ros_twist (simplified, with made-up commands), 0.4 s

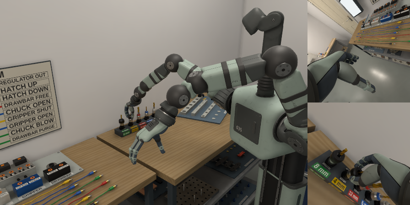R 408 -689 951, 0 0 -100, 31 -95 0, 27, tips 12 20 104, 20 58 105, 5 61 105, -8 34 49. L 571 73 1155, 0 0 -100, -100 0 0, 81, tips 13 10 103, 18 -89 104, 3 -89 105, -11 -90 102. Base. Camera 799 722 1579, -34 -87 -35, -93 37 -3

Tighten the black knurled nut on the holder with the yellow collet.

right_twist: {linear: {x: -0.003, y: -0.003, z: 0.001}, angular: {x: 0.00, y: 0.03, z: -1.89}}
right_gripper: {position: 0.012}
right_thumb: {thumb_x: 0.000, thumb_y: -0.008, thumb_z: 0.001}
right_index: {index_x: 0.001, index_y: 0.003, index_z: 0.000}
right_middle: {middle_x: 0.000, middle_y: -0.001, middle_z: -0.001}
right_ring: {ring_x: 0.000, ring_y: 0.002, ring_z: -0.002}
left_twist: {linear: {x: 0.000, y: 0.000, z: 0.000}, angular: {x: 0.00, y: 0.00, z: 0.00}}
left_gripper: {position: 0.081}
left_thumb: {thumb_x: 0.000, thumb_y: 0.000, thumb_z: 0.000}
left_index: {index_x: 0.000, index_y: 0.000, index_z: 0.000}
left_middle: {middle_x: 0.000, middle_y: 0.000, middle_z: 0.000}
left_ring: {ring_x: 0.000, ring_y: 0.000, ring_z: 0.000}
cmd_vel: {linear: {x: 0.000, y: 0.000}, angular: {z: 0.000}}
